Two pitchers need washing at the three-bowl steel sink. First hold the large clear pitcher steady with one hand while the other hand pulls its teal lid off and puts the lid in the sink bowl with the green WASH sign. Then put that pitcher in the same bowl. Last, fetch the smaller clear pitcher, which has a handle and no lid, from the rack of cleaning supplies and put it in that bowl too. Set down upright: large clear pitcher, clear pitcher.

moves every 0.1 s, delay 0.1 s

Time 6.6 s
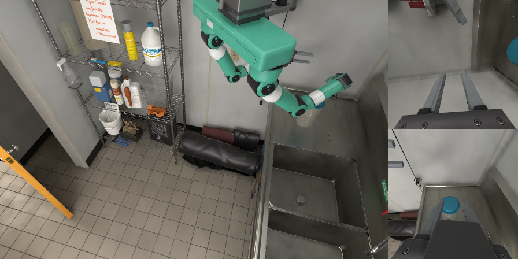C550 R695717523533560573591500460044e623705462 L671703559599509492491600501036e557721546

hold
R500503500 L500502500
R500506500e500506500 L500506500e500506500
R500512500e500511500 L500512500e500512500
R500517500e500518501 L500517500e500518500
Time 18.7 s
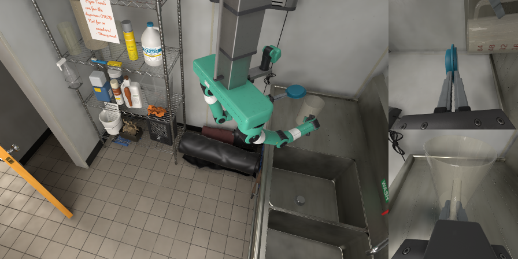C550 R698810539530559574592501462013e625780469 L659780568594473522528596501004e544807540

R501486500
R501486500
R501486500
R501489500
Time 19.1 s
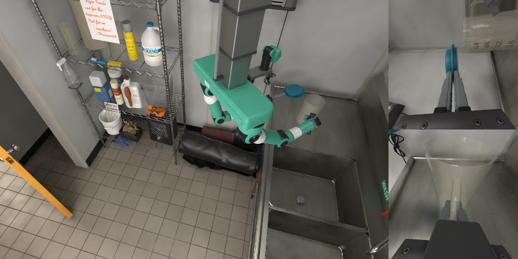C550 R699806539530560574592501462013e625779469 L658780568593471523529596502004e542808539

hold
hold
hold
L497501501500499499500
L480507507501494498500
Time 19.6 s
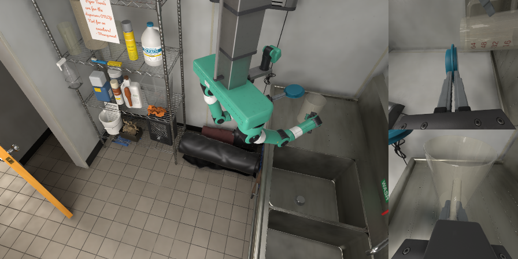C550 R699804539530560574592501462013e626778469 L658781568593472523529596502004e542808539

R499497501 L460515514501488497500
R492488503501498499500 L442521519501482497500
R483478505501495499500 L434523522500479497500
R466474510501489500500 L430522523499477498500
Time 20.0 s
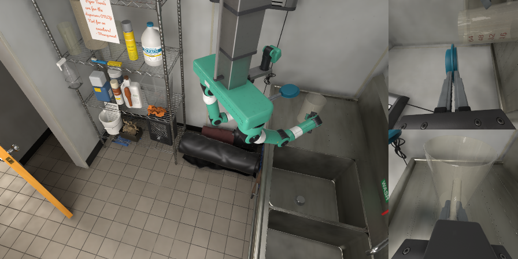C550 R698803539530560574593500462013e626778469 L649784572590469531530595505004e534809537

R451476515501484500500 L429520524498477499500
R438480518501480500500 L427517524497476500500
R431483519502478500500 L426516524496476501500
R430484518502477500500 L426514523495475503500
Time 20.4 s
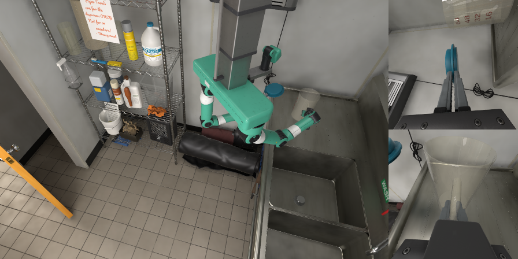C550 R686796542520559578597500475013e623781470 L627790578580469552530595511004e518810533

R429484516501477500500 L426512523495475504500
R429484515501478500500 L426511522494475505500
R428484514501478500500 L427510521494475505500
R428484513501478500500 L427508520493476506500
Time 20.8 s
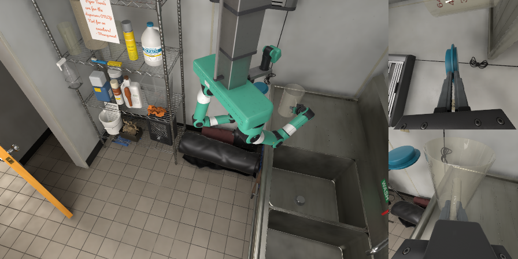C550 R665791547502559581600500497013e619785472 L605794585565475572523596513004e504808532

R431485511501479500500 L428507519493476506500
R449488508501485500500 L428505518492476507500
R469493505501491500500 L429505517492476507500
L429504516492476507500
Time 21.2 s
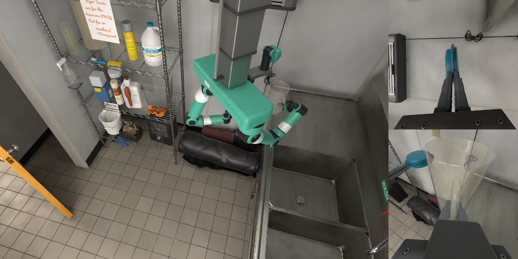C550 R644787551485559580598499519013e615787475 L582797591546484587514598510004e494805534

L430504514492476507500
L430503512492476507500
L433502510492477507500
L451502507494483505500
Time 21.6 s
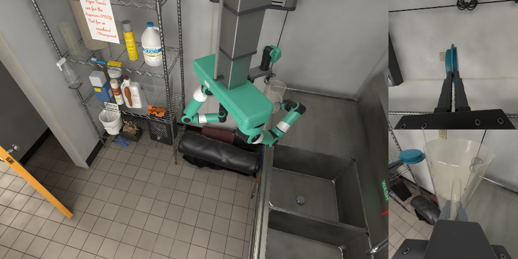C550 R641786551482558579598500522013e614787476 L561798595524495597505600504004e486801536

L471501504
hold
R501499500
L499499500500499500500
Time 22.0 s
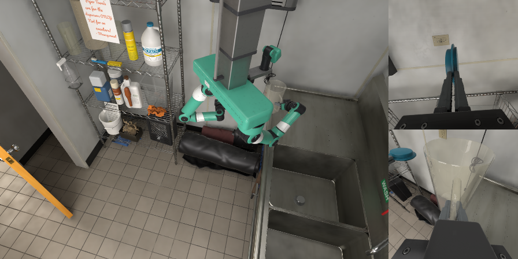C550 R641786551483558579598500522013e614787476 L548798596510501600500600499004e483799537

hold
hold
hold
hold
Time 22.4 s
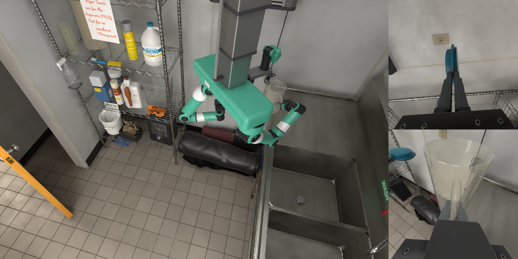C550 R641786551483558579598500522013e614787476 L548798596509501600500600499004e483799537

B500499497
B501499492
B503498485
B504498479
L501500501 B505497472
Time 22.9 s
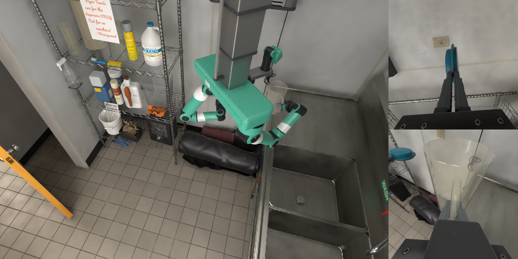C550 R643786548485558580598500519013e614787474 L552798596512501599500600499004e485799538

B506497466
B508496460
B509495455
B510494450
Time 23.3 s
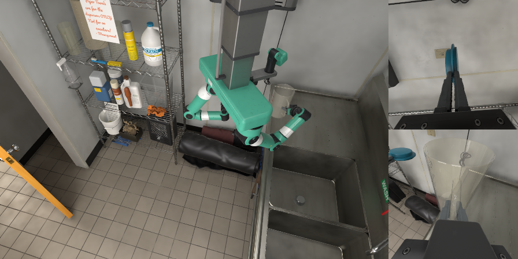C550 R650786540491558581599500511013e615787468 L563798595520501598500600499004e492799543

B511493444
B512493439
B512493434
B513492430
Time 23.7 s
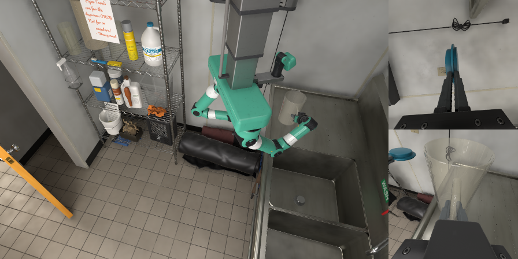C550 R662786523504558581600499496013e616787457 L584798591534501594500600499004e506799550

B514491426
B515491422
B515491419
R500499500501499501500 B516490416
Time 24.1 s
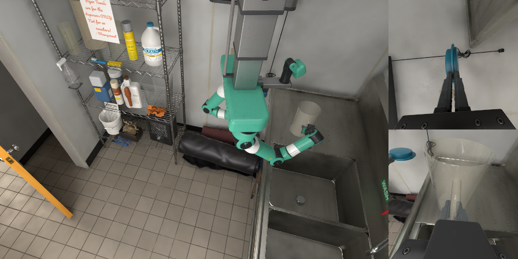C550 R672786498520558579597499476013e615787443 L610798580553501585500600499004e525799556

B516489413
B517489411
R500500500500500500500 B517489409
B517489408
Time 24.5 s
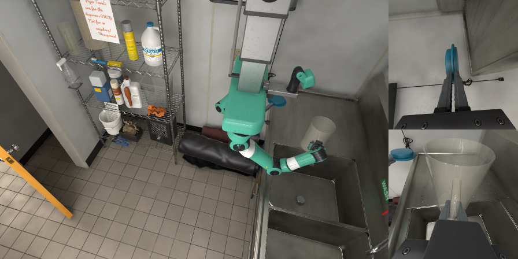C550 R678786462540558571587500451013e609787426 L641798558573501568499600499004e549799558

B517489407
B517489407
R500499500 B518489407
B518489407
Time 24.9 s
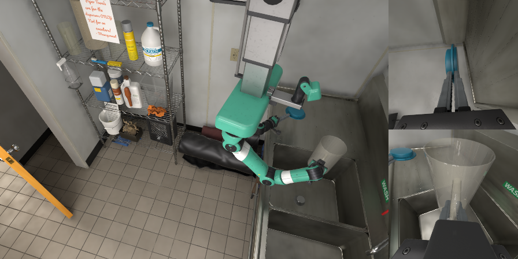C550 R675786428557559558571500430013e599787411 L663798531588501547499600499004e574799554

B517489408
B517490410
B516490412
B516490414
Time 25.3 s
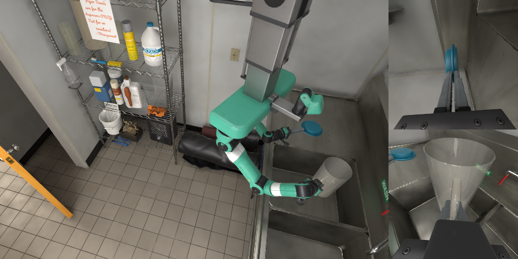C550 R663786396569559542551500414013e585787399 L678798498597501523499600500004e598799543

B516490416
B515490419
B515491422
B514491426
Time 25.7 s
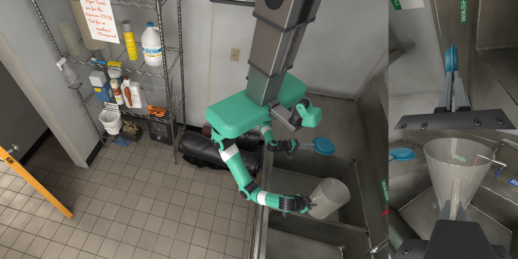C550 R646786370577559524530500405013e570787391 L684798467600501500499600500004e616799528

B513492431
B512493436
B511494440
B511494445
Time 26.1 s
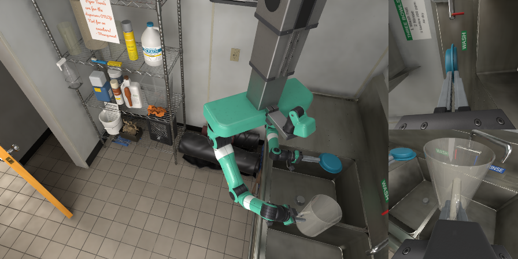C550 R627786353580559509512500401013e557787388 L682798440598501481499600500004e629799513

B510494450
B509495456
B507496462
B506497468
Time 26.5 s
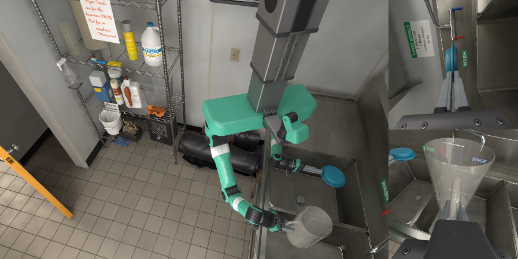C550 R612786343581559498498500400013e547787387 L679798422595501468499600500004e636799500

B505497474
B504498480
B502498486
B501499493
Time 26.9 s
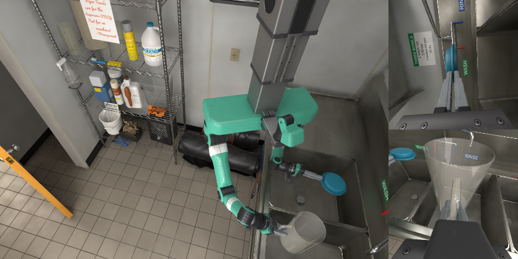C550 R604786338581559493491500400013e541787387 L676798413592501461499600500004e639799493

hold
hold
hold
hold
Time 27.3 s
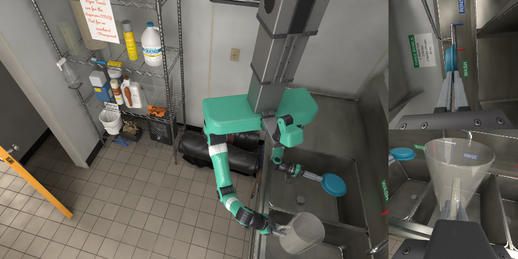C550 R603786338581559492490500400013e540787387 L676798412592501460499600500004e639799492

L497501499
L484508494500500503500
L468516488499500506500
L455522482498506508500
L450524479498513507500
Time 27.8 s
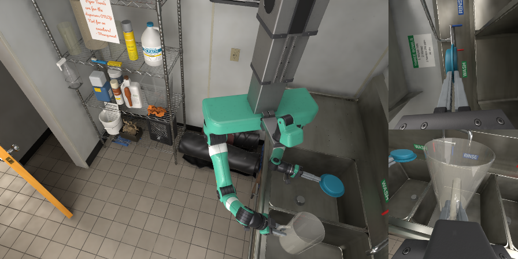C550 R603786338581559492490500400013e540787387 L672800411592503460497600500004e642801488

L455523482497519507500
L465522486498523507500
L479523493499523509500
L492526500501521512500
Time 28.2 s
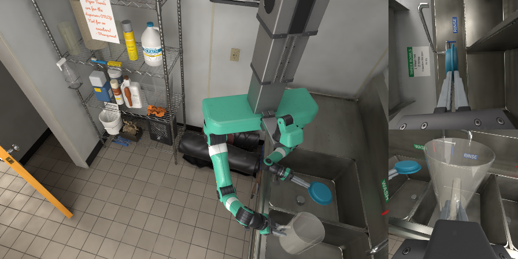C550 R603786338581559492490500400013e540787387 L658807405584508446489599498004e650802477

L510530512505515515500
L526534522508508517500
L540538530510501515500
L546541535509496512500e539461514
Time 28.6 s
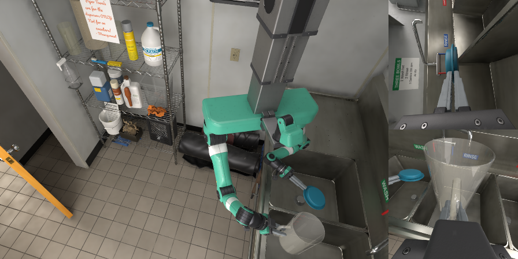C550 R603786338581559492490500400013e540787387 L658816407570521432475597504004e666794477

L550544537508493508500e534466503
L550545535506492505500
L552546531505492502500
L552546530505493501500
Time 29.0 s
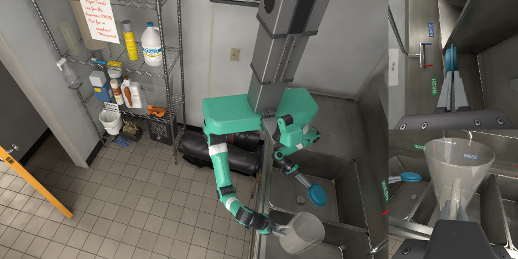C550 R603786338581559492490500400013e540787387 L673829417570534437465593511004e678783480

L552547528504493500500
L552547527504492499500
L552549526504491498500
L551550525504490497500
